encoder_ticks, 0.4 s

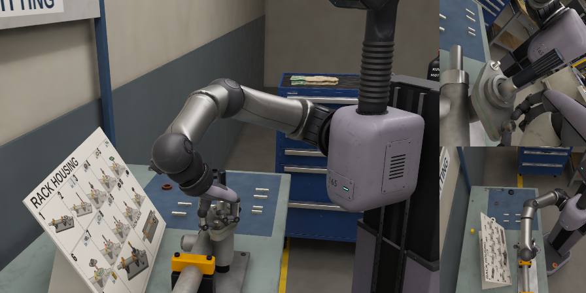R joints 112 7 66 66 -33 -106 -130, 439 29 137, 0 0 -100, -100 -6 0, 11, tips 14 23 90, 15 56 91, 5 36 62, -9 34 55. Torso joints 736. Base. Camera 782 759 572, -41 -86 -31, -90 43 -1
3328,2123,2794,2794,1676,844,567,11,14,23,90,15,56,91,5,36,62,-9,34,55,736,0,0,2048

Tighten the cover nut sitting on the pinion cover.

3329,2124,2794,2796,1677,845,569,5,14,25,91,15,49,92,5,36,62,-9,34,55,736,0,0,2048
